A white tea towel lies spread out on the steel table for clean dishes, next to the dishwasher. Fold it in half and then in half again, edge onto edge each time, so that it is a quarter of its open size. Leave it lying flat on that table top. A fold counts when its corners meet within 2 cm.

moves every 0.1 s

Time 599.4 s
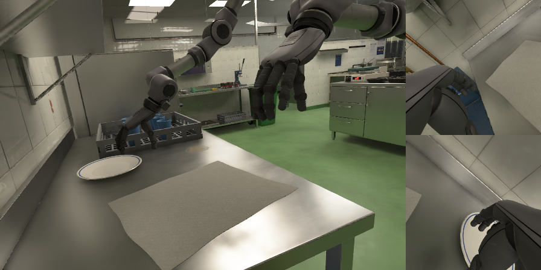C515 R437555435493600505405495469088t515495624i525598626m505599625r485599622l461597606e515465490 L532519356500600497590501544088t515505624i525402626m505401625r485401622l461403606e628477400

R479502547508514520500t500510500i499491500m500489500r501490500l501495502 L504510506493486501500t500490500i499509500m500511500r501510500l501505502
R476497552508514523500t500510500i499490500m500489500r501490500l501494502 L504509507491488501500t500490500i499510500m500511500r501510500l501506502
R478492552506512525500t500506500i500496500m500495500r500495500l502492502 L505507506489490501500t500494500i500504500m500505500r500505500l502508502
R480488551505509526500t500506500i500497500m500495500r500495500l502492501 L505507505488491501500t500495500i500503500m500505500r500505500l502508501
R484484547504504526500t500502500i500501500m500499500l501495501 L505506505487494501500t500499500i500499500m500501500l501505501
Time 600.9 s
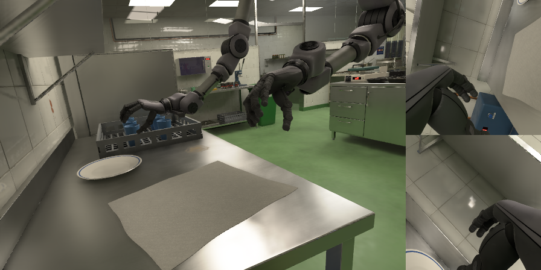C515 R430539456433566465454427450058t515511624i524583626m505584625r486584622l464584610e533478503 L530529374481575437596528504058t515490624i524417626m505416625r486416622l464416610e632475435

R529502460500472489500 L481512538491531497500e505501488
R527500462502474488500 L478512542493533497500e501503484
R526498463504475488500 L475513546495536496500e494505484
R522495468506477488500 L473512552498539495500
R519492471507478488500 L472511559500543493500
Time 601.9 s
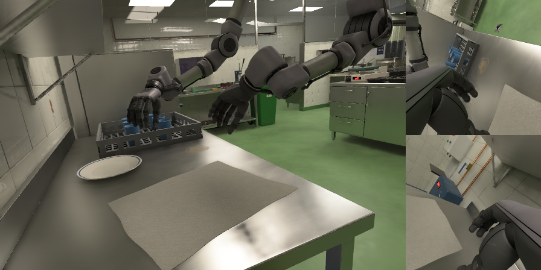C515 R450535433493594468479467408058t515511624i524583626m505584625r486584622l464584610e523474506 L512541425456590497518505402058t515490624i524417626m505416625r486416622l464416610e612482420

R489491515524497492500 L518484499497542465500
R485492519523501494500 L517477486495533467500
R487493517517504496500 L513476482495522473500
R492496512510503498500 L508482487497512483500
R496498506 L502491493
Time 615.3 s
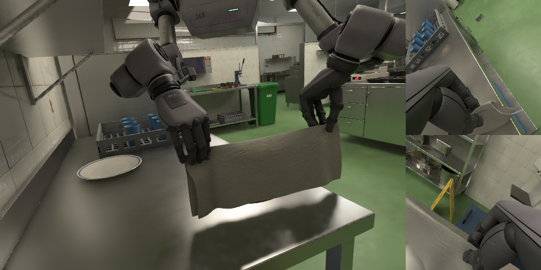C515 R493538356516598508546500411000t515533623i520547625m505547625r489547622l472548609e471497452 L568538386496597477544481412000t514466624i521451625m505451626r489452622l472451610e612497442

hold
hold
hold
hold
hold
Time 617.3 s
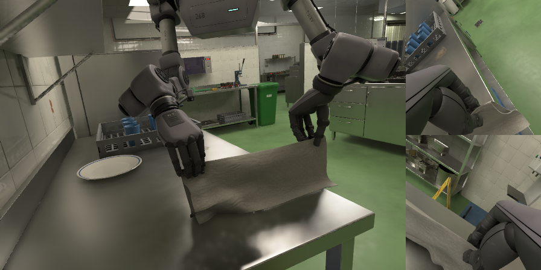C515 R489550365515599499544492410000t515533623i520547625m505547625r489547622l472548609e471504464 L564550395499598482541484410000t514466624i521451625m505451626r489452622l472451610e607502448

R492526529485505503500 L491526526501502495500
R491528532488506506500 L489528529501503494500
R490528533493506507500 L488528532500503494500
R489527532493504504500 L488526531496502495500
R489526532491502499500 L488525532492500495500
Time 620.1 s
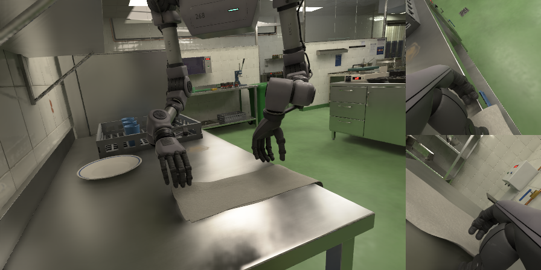C515 R476572399513594468535466413047t515516624i523578625m505578625r486578622l465578609e471512509 L551572429512594469536467413047t515484625i523422625m505422625r486422622l465421609e589509488

R499491501 L500491502
R499481502 L499481503
R498476504 L498476505
R498477506t500498500i500502500m500502500r500501500l500502500 L498477505501500501500t500501500i500499500m500498500r500498500l500499500
R499485509502498498500t500495500i500505500m500505500r500505500l499505500 L497485506503499504500t500505500i500495500m500495500r500495500l499495500
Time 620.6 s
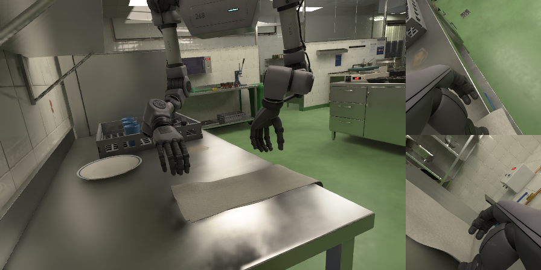C515 R475562401513594469535466413049t515515624i523579625m505579625r486579622l465579609e470512513 L550562431510595470536468412048t515485625i523422625m505421625r486421622l465421609e590509489

R501493513504495495500t500492500i501508500m500508500r499508500l499507500 L495493507505498508500t500508500i501492500m500492500r499492500l499493500
R504497518503493493500t500490500i501510500m500510500r499510500l499506501 L492498508508496514500t500511500i501490500m500490500r499490500l498491499
R507498524502493491500t500492500i501508500m500508500r499508500l499504500 L490499509511493520500t500509500i501492500m500492500r499492500l499493499
R511500529500493489500t500495500 L489499510514489526500
R513501533497493488500l499504499 L486500511516484530500
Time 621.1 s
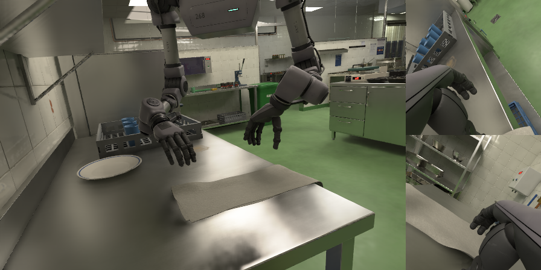C515 R479561413530592474540463416072t515504624i524590625m505590625r485590622l464587609e466511519 L543561436480597486553498415072t515497625i524410625m505410625r485409622l463410608e600506487

R515501537495495488500l500502500 L483501512517479532500
R516501540493497488500l500501500 L482501513519473532500
R518501541491499488500l500501500 L481502513521468530500
R519501542490501489500 L480502513523464528500
R519501542490504491500 L479503514525461524500
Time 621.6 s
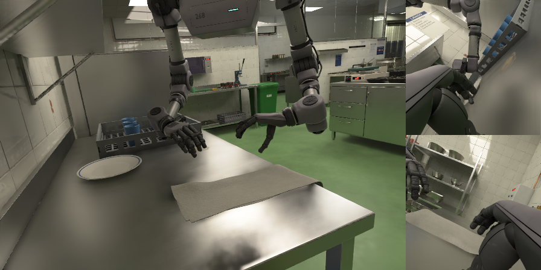C515 R487561434549579463533444424072t515503624i524590625m505590625r485591622l463590609e472506535 L532561442436577493573556461073t515497625i524410625m505410625r485409622l463410608e602503496

R519502540490506492500 L479503515526460520500
R519502537491508494500 L479502514526461516500
R517501533492509496500 L480501512525463512500
R515501528493509497500 L483501510522468508500
R513501523494508498500 L486501509519474505500
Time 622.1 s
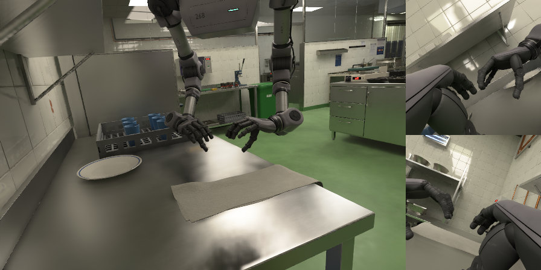C515 R495561451549568445516431429072t515503624i524590625m505590625r485591622l463590609e486496548 L521561447427565479557575535073t515497625i524410625m505410625r485409622l463410608e585497518

R509500516497506499500 L490500506514482503500
R506500510499504500500 L493500504510488502500
R503500504500502500500 L496500501505494501500
hold
R500500500
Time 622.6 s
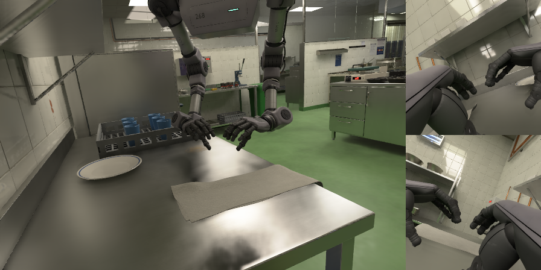C515 R497561455546566441512430430072t515503624i524590625m505590625r485591622l463590609e491493551 L519561448429566476548571552073t515497625i524410625m505410625r485409622l463410608e577493524

hold
B500501499
B499505495
B499512486
B498521475
B498531463
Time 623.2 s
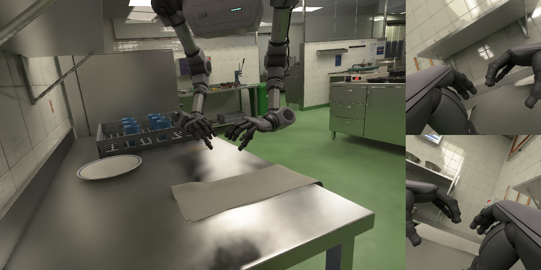C515 R499561455545567440510430430072t515503624i524590625m505590625r485591622l463590609e498493551 L520561448428566478549571550073t515497625i524410625m505410625r485409622l463410608e582493521

B497540453
B497548444
B497554437
B498560430
B498565424
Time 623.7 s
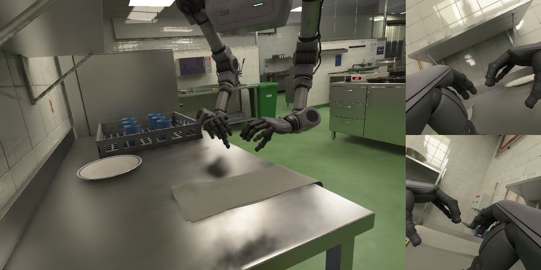C515 R516561453531566432495430429072t515503624i524590625m505590625r485591622l463590609e534493548 L536561442425566494559571538073t515497625i524410625m505410625r485409622l463410608e610493501

B498567421
B498570417
B498572415
B498572415
B498570418
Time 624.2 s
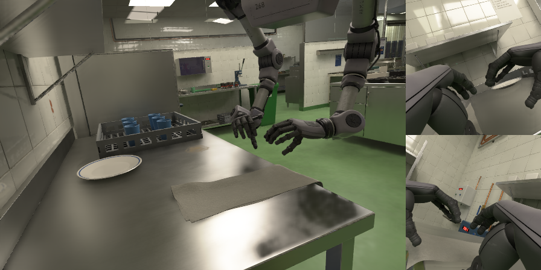C515 R536561446512566426476430433072t515503624i524590625m505590625r485591622l463590609e582493530 L552561429426566514567571521073t515497625i524410625m505410625r485409622l463410608e642493463

B498566422
B497563425
B497558431
B497551440
B498544448
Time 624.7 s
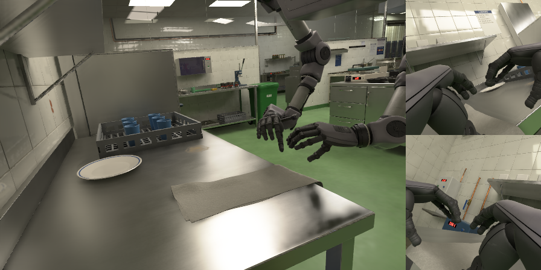C515 R555561432490566426458430443072t515503624i524590625m505590625r485591622l463590609e620493503 L566561412433566534571571501073t515497625i524410625m505410625r485409622l463410608e660493423

B498536457
B498527467
B498519477
B499510488
hold
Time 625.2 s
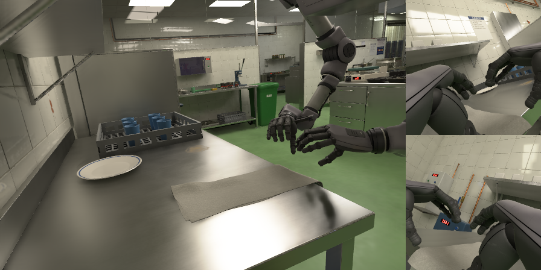C515 R561561425482566427452430448072t515503624i524590625m505590625r485591622l463590609e633493489 L569561404437566542570571493073t515497625i524410625m505410625r485409622l463410608e664493405

hold
hold
hold
R501501500 L501501500
R502506500498500504500 L503506500499497504500
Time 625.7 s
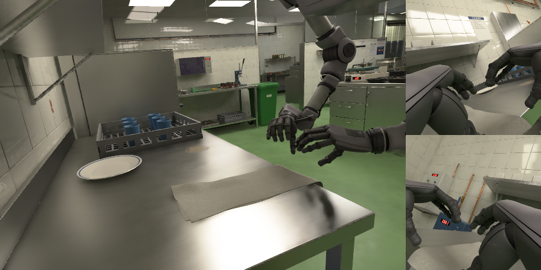C515 R560561426482566427452430448072t515503624i524590625m505590625r485591622l463590609e632493489 L569561405437566542570571493073t515497625i524410625m505410625r485409622l463410608e664493405

R505512500495499508500 L506513500498494508500
R507520500494501511500 L508522500496493511500
R507527501494504513500 L508529501496494513500
R506529500496506512500 L508531500496494511500
R504527499497506509500 L505530499496494507500
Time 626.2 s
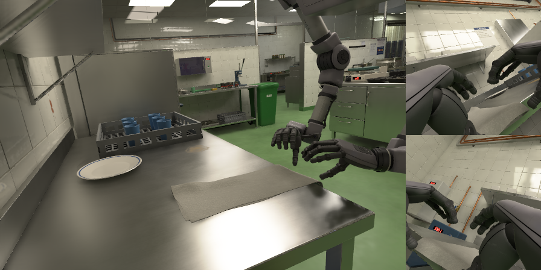C515 R563571426467554423464417457072t515503624i524590625m505590625r485591622l463590609e624499485 L572572404422555530556583496073t515497625i524410625m505410625r485409622l463410608e656499404

R501523497499505504500 L501526498497494503500
R496521495501505501500 L496522496499495500500
R490516494502503499500 L490517495499496498500
R486511494502502499500 L485513495
R483506494 L482507495500499499500
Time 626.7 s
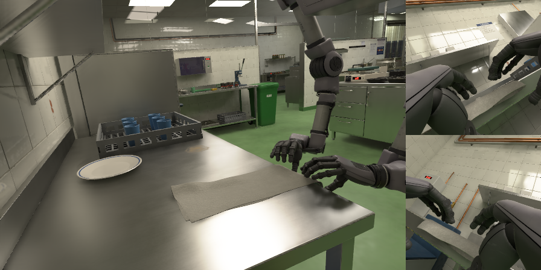C515 R561580424460553425464416460072t515503624i524590625m505590625r485591622l463590609e615505479 L570582402419554522555584498073t515497625i524410625m505410625r485409622l463410608e645505400

R482502493 L481502493500499499500
R484499494 L485499494
R488498496t500502500i500497500m500498500r500498500l500499500 L488498496t500499500i500502500m500502500r500502500l501505501
R494497499t500506500i499494500m500495500r500495500l501496501 L495497498t500496500i500505500m500505500r500505500l502508501
R499496500i499494500l501496500 L500495499500501500500m500505500
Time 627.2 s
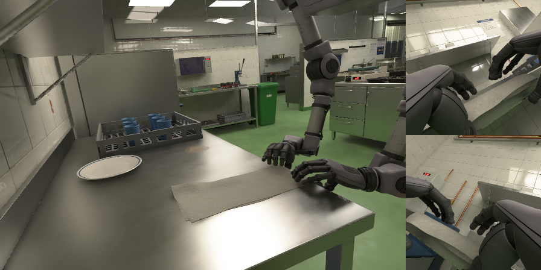C515 R553580421460553426464416459068t515505624i524588625m505588625r485589622l464586610e612506478 L562582399419555521556583498069t515496625i524412625m505412625r485411622l464415609e642506399

R503495502t500501500i499494500m500495500r500495500l500498499 L505493501t500496500i500505500m500505500r500505500l501505500
R504494502500499500500t500499500i499494500m500495500r500495500 L506492501500501500500t500496500i500505500m500505500r500505500l501504500
R504493502i499495500m500495500r500495500 L505491501500501501500t500496500i500505500m500505500r500505500l501504500
R503493502499499500500i500495500m500495500r500495500l500498499 L505492501500502501500t500496500i500505500m500505500r500505500l501504500
R504493502499499500500i500495500m500495500r500495500l501495500 L504492501t500496500i500505500m500505500r500505500l501504500
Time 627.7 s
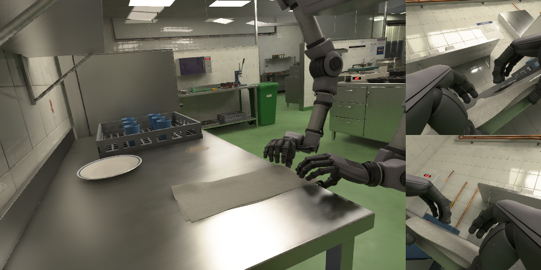C515 R555577422461553425464416459059t515506624i523579625m505580625r486581622l464583609e615504480 L564578400419554523555583497055t515490625i524420625m505420625r486419622l465422609e647504401

R503493502i500495500m500495500r500495500l501494500 L504492500t500496500i500505500m500505500r500505500l501504500
R502494502500499500500i500495500m500495500r500495500l501494500 L503492500501501500500t500496500i500505500m500505500r500505500l501504500
R501495501i500496500m500495500r500495500l501494500 L501492499t500495500i500505500m500505500r500505500l501504500
R499495501500499498500i500496500m500495500r500495500l501494500 L500494499500501501500t500495500i500505500m500505500r500505500l501505500
R499496501500499497500i500496500m500495500r500495500l501495500 L500495500t500495500i500505500m500505500r500505500l501505500
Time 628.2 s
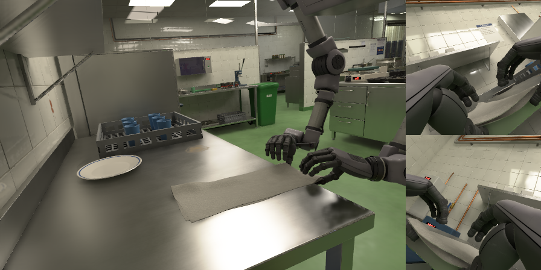C515 R555574422462553424464416459051t515506624i523571625m505572625r487573622l467573609e618503481 L566575400420554525555583496041t515484625i523428625m505428625r487427622l467429609e651502402

R500498501500500499500i500496500m500495500r500495500l501495500 L499497499t500495500i500505500m500505500r500505500l501505500
R501499501500501502500i500496500m500495500r500495500l501495500 L500498499t500495500i500505500m500505500r500505500l501505500
R501500501500501503500i500496500m500495500r500495500l501495500 Lt500495500i500505500m500505500r500505500l501505500
Ri500496500m500495500r500495500l501496500 L501500499t500494500i500505500m500505500r500505500l501505500
R500502501i500496500m500495500r500495500l501496500 L500501499t500494500i500505500m500505500r500505500l501505500
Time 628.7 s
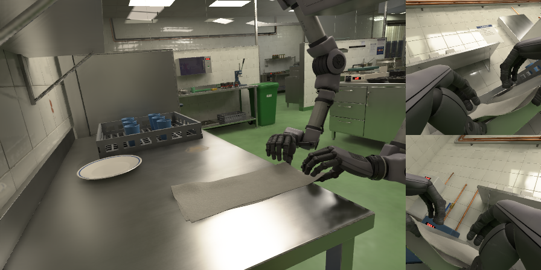C515 R555573423461553425465416459045t515506624i522566625m505565625r488566622l468566609e619502481 L566574399419554525555584496027t515477625i522435625m505435625r488434622l468436609e651502402

R500502501i500496500m500495500r500495500l501496500 L500502499500499499500t500494500i500505500m500505500r500505500l501505500
R501502501500501500500i500496500m500495500r500495500l501496500 L501502500501499499500t500494500i500505500m500505500r500505500l501506500
R501502501i500495500m500494500r500495500l501496500 L502502500501499499500t500494500i499505500m500505500r500505500l501506500
R501502501i500495500m500494500r500495500l501496500 L502502500t500494500i499505500m500505500r500505500l501506500
R501502501500501500500i500495500m500494500r500495500l501496500 L502502500499499500500t500494500i499506500m500505500r500505500l501506500
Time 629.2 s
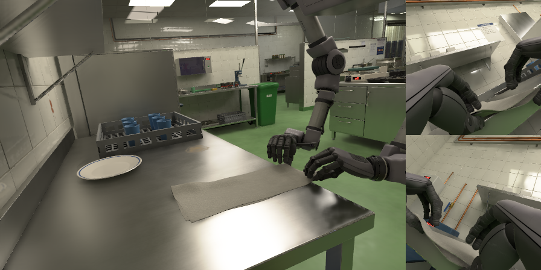C515 R556575423461553425465416459036t515506624i521558625m505556626r488557622l469559609e618503481 L566575399420555524556583497009t515467625i521443626m505443625r488443622l470446610e651502402

R501503502i500495500m500494500r500495500l501496500 L502502500t500494500i499506500m500505500r500505500l501506500
R501503501i500495500m500494500r500495500l501495500 L502503500t500494500i499506500m500505500r500506500
R501502501i500495500m500494499r500495500l501495500 L502503500t500493500i499507499m500506500r501506500
R501502501501501500500i500495499r500495500l501495500 L501502500t500491499m500506499r501506500
Ri500494499r500496500l501495500 L501502500t501487496i499508497m500504498
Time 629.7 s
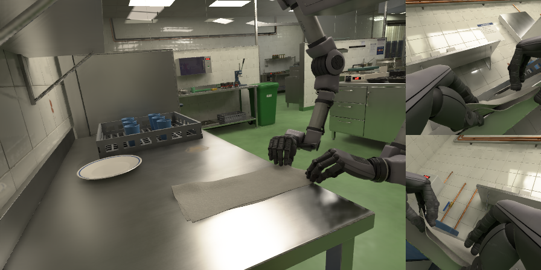C515 R556576424460553426464416459028t515506624i521551625m505547625r489549622l471552609e618503481 L567576399419554523555583497002t515465627i521447626m505448627r489451623l472451610e651502402

Rt500515500i500497499m500499500 Lt503473490i499515494m500508496
Rt501526497i499493497m500496498 Lt505462482i498522490m500512493
Rt502538492i499486494m500493496 L501501500t505460480i498524489m500513493r501507496
Rt503536489i499483492m500491495
L501502500500499499500
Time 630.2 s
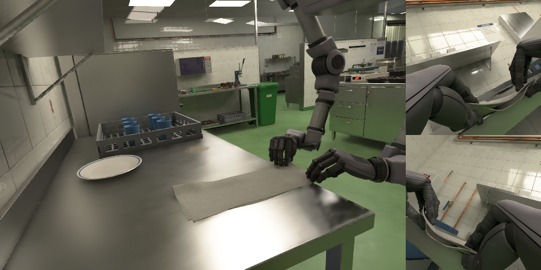C515 R556576424459553426464416459002t515527623i520543623m505545624r489547622l472548609e618503481 L567575399419554523555584497000t514463626i521448626m505448627r489451622l472452610e651502402

Rt503530489
Rt503531488 L501502501500500499500r500506497
hold
R500500500500499499500 L500501500
R498493500501498496500 L498495499502502496500
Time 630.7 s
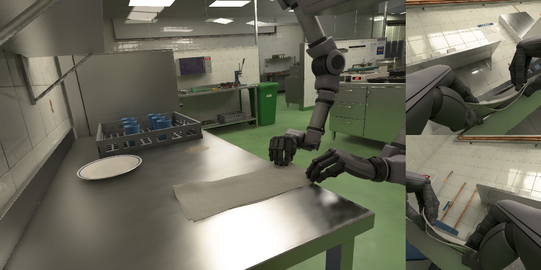C515 R556575424460554425464416459001t515529623i520544623m505546625r489547622l472548609e618503481 L567575399419554523555583497000t514463626i521448626m505448626r489451622l472452610e651502402

R495485499502497492500t503531488 L495486498503504492500
R491474497505495487500 L491474496505505487500
R487466496507495483500 L487466496506505483500
R483462496509497481500 L483462495506503480500
R481463494510501480500 L481463494505500479500
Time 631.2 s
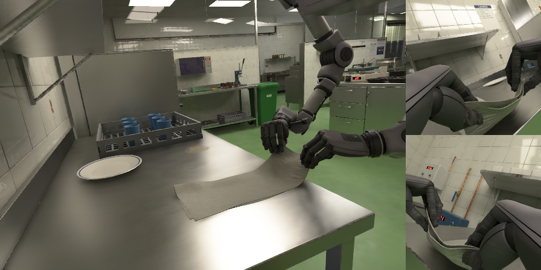C515 R551561422482571432447435446000t515531623i520545624m505545625r489547622l472548609e628496486 L562561397439571535576565500000t514463626i521448626m505448626r489452622l472452610e661495405

R476465492511505481500 L476465492503496480500
R471469490510508484500 L471469491502493482500
R466471489509509487500 L466471489503492485500
R466474488506508489500 L465474489503493487500
R470479489504505490500 L469479490503496489500
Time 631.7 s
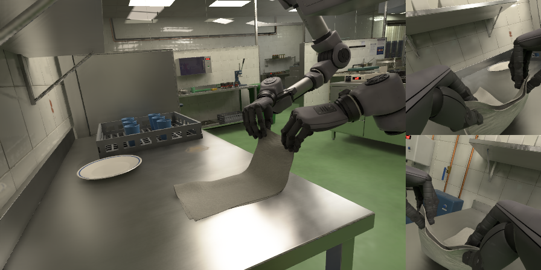C515 R536547417493584447426460446000t515531623i520545624m505545625r489547622l472548609e627497488 L547547391458585533591540512000t514463626i521448626m505448626r489452622l472452610e662496401

R477486492503502492500 L477485492503498492500
R487493496502500495500 L487493496503500495500
hold
R501500500
hold
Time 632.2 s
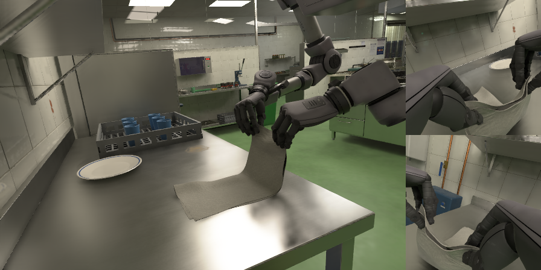C515 R532544415498586449424465445000t515531623i520545624m505545625r489547622l472548609e620501491 L542544390463586536593535514000t514463626i521448626m505448626r489452622l472452610e659501393

hold
L500500500
hold
R496497499500500498500 L496497499500500498500
R490492497501500496500 L490492497501500496500
R479486493502500493500 L480485494503500493500
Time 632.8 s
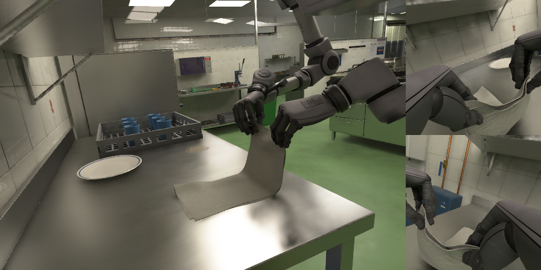C515 R530542415500586449423468445000t515531623i520545624m505545625r489547622l472548609e617503491 L541543389465586536594532514000t514463626i521448626m505448626r489452622l472452610e657502391

R471482490504500489500 L472481491504500490500
R464481489505500488500 L466481488504501489500
R462483489504499489500 L464484488504503491500
R463491489503498490500 L465490488503504493500
R463499489502496492500 L465498488503505494500
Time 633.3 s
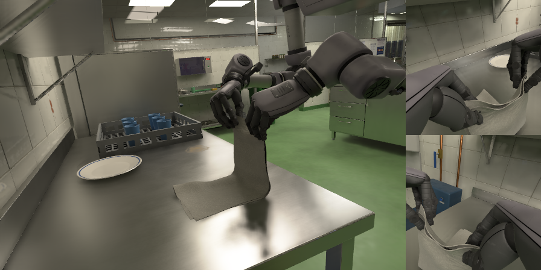C515 R516535409515588455419484443000t515531623i520545624m505545625r489547622l472548609e591511487 L527535384479588543598517513000t514463626i521448626m505448626r489452622l472452610e637511376

R464505489502495493500 L465504489503505494500
R465507489502496494500 L466508489503504493500
R466510490502498494500 L468511490503503493500
R469514491502499493500 L471513490503501493500
R472517492502500493500 L474516491502500494500
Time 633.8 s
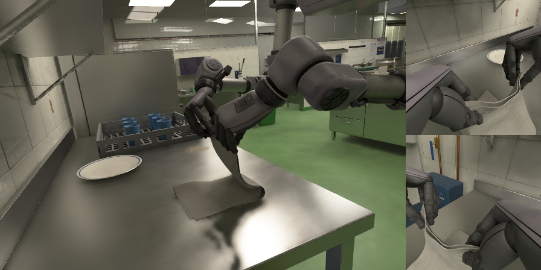C515 R497539403530587460422498438000t515531623i520545624m505545625r489547622l472548609e567512480 L509539378493586550600504507000t514463626i521448626m505448626r489452622l472452610e614512367

R474519492503501494500 L475519492501499494500
R476521492503502495500 L477522493501498494500
R479523493503503495500 L479523494501497494500
R482525494503504496500 L483525494500496494500
R484527495504504496500 L485526495500496495500
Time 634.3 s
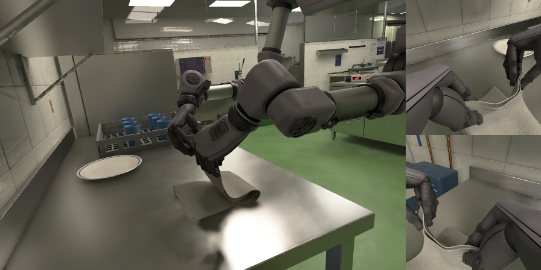C515 R485551398537585464420510441000t515531623i520545624m505545625r489547622l472548609e554509473 L498551374501585552599492511000t514463626i521448626m505448626r489452622l472452610e600510365

R486528496503503497500 L487527496499496496500
R487530496 L487531496499496496500
R488530497501501500500 L489531497499497497500
R490529497501501500500 L490529497500498498500
R492524498 L493523497
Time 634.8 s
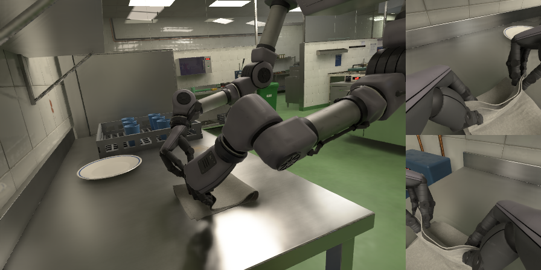C515 R479566396539585465419514443000t515531623i520545624m505545625r489547622l472548609e546506469 L492566372504585552598486516000t514463626i521448626m505448626r489452622l472452610e591508363

R495517499 L495516497
R497509499500500500500 L497510499499500500500
hold
L500501500
R500500500
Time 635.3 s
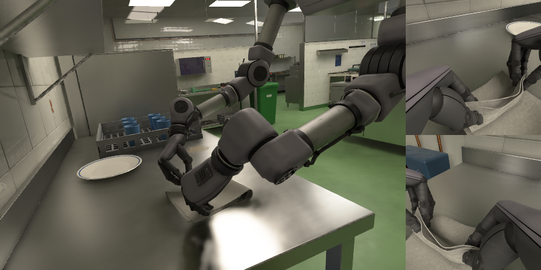C515 R477570396539585465419514443000t515531623i520545624m505545625r489547622l472548609e543504467 L490570371504585552598486516000t514463626i521448626m505449626r489453622l472452610e588506363

hold
hold
R501495500 L501495500
R502489500 L502489500
R503482501500500501500 L503482500500500501500
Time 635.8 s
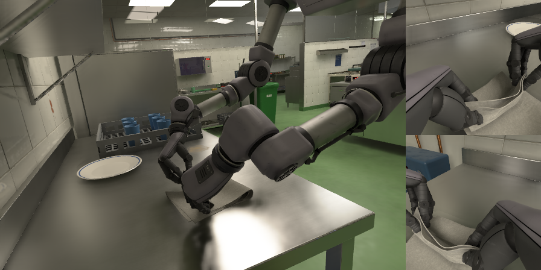C515 R477569395539585465419514444000t515531623i520545624m505545625r489547622l472548609e544505468 L491569371504585552598486516000t514463626i521448626m505449626r489453622l472452610e589507363

R503477501 L504477501
R504474501499500502500 L505474502500501502500
R505474502 L506474502500501503500
R509476503499500502500 L509476502500502504500
R512478504499499502500 L512478504500503504500
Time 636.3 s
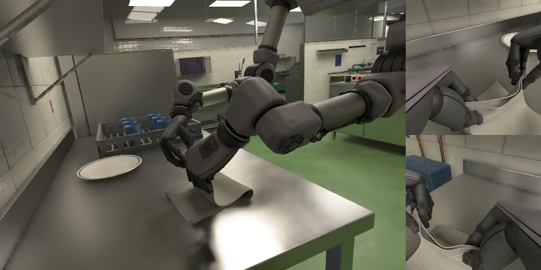C515 R480557396537586464418511444000t515531623i520545624m505545625r489547622l472548609e550508471 L493557372501586551598490515000t514463626i521448626m505449626r489453621l472452610e596509364

R517480506498498503500 L517480506500503504500
R519481507497497504500 L520481507499502505500
R521481508497498504500 L523481508499502505500
R522480508498498505500 L524480508499502506500
R523477508497498506500 L523477507499502507500
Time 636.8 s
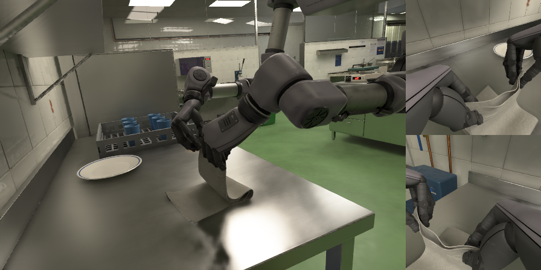C515 R489545400531587462419502441000t515531623i520545624m505545625r489547622l472548609e561511476 L503545376495587549599500511000t514463626i521448626m505449626r489453621l472452610e609512367

R523476507497497506500 L524476507498502507500
R523475507497498506500 L524475508498502507500
R523475508497498507500 L525476509498502507500
R524480509498499507500 L524480508498500507500
R523487508498501506500 L523487508498499506500
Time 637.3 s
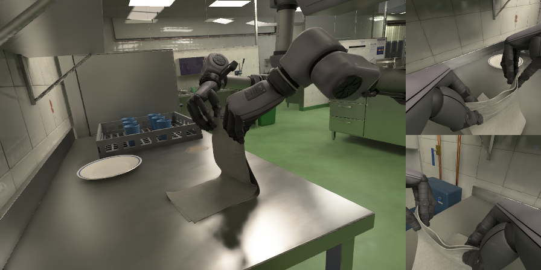C515 R500534404522588458422490439000t515531623i520545624m505545625r489547622l472548609e574513483 L514534380486588546599512508000t514463626i521448626m505449626r489453621l472452610e624512371

R522495507499502504500 L522495508498498504500
R522502508499503502500 L522502508499497502500
R520507508500503501500 L520507507499496500500
R520510507500503501500 L519510507499496500500
R516509505500502501500 L515509505500497500500
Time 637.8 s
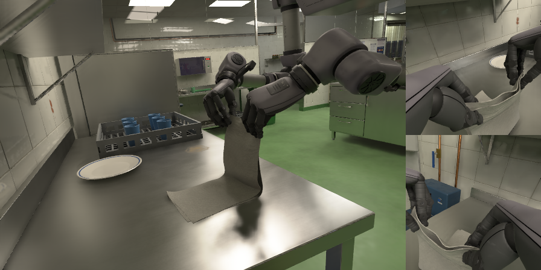C515 R512534409515588456419485443000t515531623i520545624m505545625r489547622l472548609e589512488 L526534384479588542598517514000t514463626i521448626m505449626r489453621l472452610e638510378

R511506504499501501500 L510507503500498500500
R504503502 L505503501
hold
L500500500
hold
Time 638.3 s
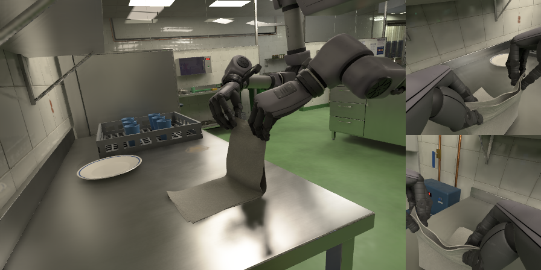C515 R514536410514588455419484444000t515531623i520545624m505545625r489547622l472548609e593511489 L529536385478588542597517516000t514463626i521448626m505449626r489453621l472452610e641509380

R500500500
hold
hold
hold
hold
